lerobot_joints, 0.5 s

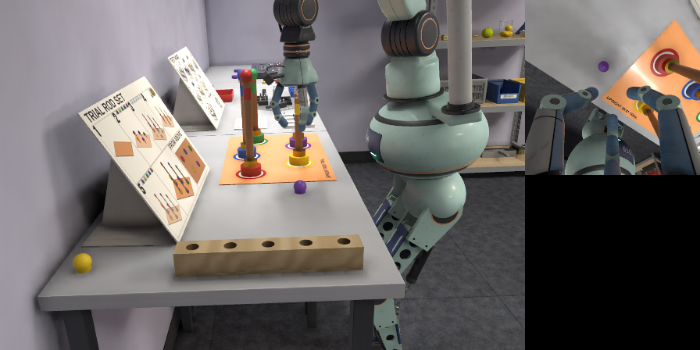R joints -39 17 118 -7 40 125, 310 263 162, -1 0 -100, 17 -98 0, 48, tips 0 -32 146, 28 16 147, -28 16 147. Torso joints 285. Base. Camera 391 1320 433, 1 -94 -35, -100 1 -4
{"j1.pos": -39.5, "j2.pos": 17.0, "j3.pos": 118.4, "j4.pos": -7.1, "j5.pos": 39.6, "j6.pos": 124.8, "grip.pos": 34, "thumb_x.pos": 0.0, "thumb_y.pos": -31.9, "thumb_z.pos": 146.3, "index_x.pos": 27.8, "index_y.pos": 15.9, "index_z.pos": 146.6, "middle_x.pos": -27.9, "middle_y.pos": 16.1, "middle_z.pos": 146.9, "t1.pos": 284.7, "forward.pos": 0.0, "left.pos": 0.0, "turn_left.pos": 0.0}

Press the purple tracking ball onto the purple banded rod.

{"j1.pos": -41.7, "j2.pos": 31.5, "j3.pos": 115.4, "j4.pos": -10.0, "j5.pos": 28.4, "j6.pos": 130.2, "grip.pos": 34, "thumb_x.pos": 0.0, "thumb_y.pos": -31.5, "thumb_z.pos": 146.3, "index_x.pos": 27.4, "index_y.pos": 15.5, "index_z.pos": 146.6, "middle_x.pos": -27.7, "middle_y.pos": 15.5, "middle_z.pos": 146.8, "t1.pos": 284.7, "forward.pos": -0.2, "left.pos": 0.0, "turn_left.pos": 0.0}
